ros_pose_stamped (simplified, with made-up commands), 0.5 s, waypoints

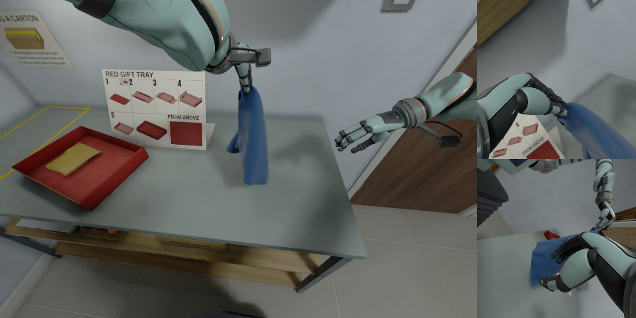R 536 -205 998, 0 42 -91, -26 88 41, 35, tips 12 15 104, 18 63 105, 3 63 106. L 561 49 1135, 29 -21 -93, -95 3 -31, 0, tips 13 -33 106, 17 -44 106, 2 -41 106. Base. Head 8 36. Camera 178 11 1313, 68 11 -73, 14 -99 -3
right_pose: {position: {x: 0.5361, y: -0.2052, z: 0.9984}, orientation: {x: -0.126, y: 0.968, z: 0.216, w: 0.027}}
right_gripper: {position: 0.0353}
right_thumb: {thumb_x: 0.0124, thumb_y: 0.0153, thumb_z: 0.1043}
right_index: {index_x: 0.0179, index_y: 0.0633, index_z: 0.1055}
right_middle: {middle_x: 0.0032, middle_y: 0.0630, middle_z: 0.1056}
left_pose: {position: {x: 0.5612, y: 0.0493, z: 1.1347}, orientation: {x: -0.674, y: 0.716, z: -0.179, w: 0.036}}
left_gripper: {position: 0.0000}
left_thumb: {thumb_x: 0.0129, thumb_y: -0.0327, thumb_z: 0.1062}
left_index: {index_x: 0.0174, index_y: -0.0436, index_z: 0.1059}
left_middle: {middle_x: 0.0023, middle_y: -0.0408, middle_z: 0.1059}
base: {forward: 0.0000, left: 0.0000, turn_left: 0.000}
head: {pan: 0.138, tilt: 0.629}

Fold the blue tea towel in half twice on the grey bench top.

right_pose: {position: {x: 0.5369, y: -0.2060, z: 0.9979}, orientation: {x: -0.126, y: 0.968, z: 0.216, w: 0.027}}
right_thumb: {thumb_x: 0.0123, thumb_y: 0.0154, thumb_z: 0.1043}
right_index: {index_x: 0.0178, index_y: 0.0636, index_z: 0.1052}
left_pose: {position: {x: 0.5630, y: 0.0574, z: 1.1373}, orientation: {x: -0.655, y: 0.740, z: -0.086, w: 0.125}}
left_thumb: {thumb_x: 0.0151, thumb_y: -0.0591, thumb_z: 0.0965}
left_index: {index_x: 0.0161, index_y: -0.0272, index_z: 0.0991}
left_middle: {middle_x: 0.0042, middle_y: -0.0343, middle_z: 0.1023}
base: {forward: 0.0000, left: -0.0001, turn_left: 0.000}
